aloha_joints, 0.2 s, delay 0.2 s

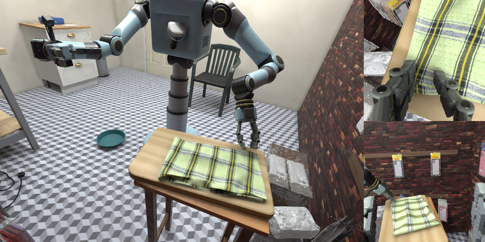R joints 59 -3 44 93 -87 99, 654 20 1041, 0 100 9, 100 0 -1, 104. L joints -8 55 110 20 -70 48, 441 547 771, 46 40 -80, 48 -87 -16, 24. Torso joints 376. Camera 996 544 1174, -75 -38 -54, -49 87 7
[-0.148, 0.952, 1.916, 0.351, -1.225, 0.836, 0.23, 1.024, -0.055, 0.769, 1.617, -1.516, 1.725, 1.00, 0.376]

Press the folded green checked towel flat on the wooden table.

[-0.151, 0.929, 1.912, 0.333, -1.222, 0.830, 0.23, 1.024, -0.056, 0.769, 1.617, -1.516, 1.725, 1.00, 0.376]
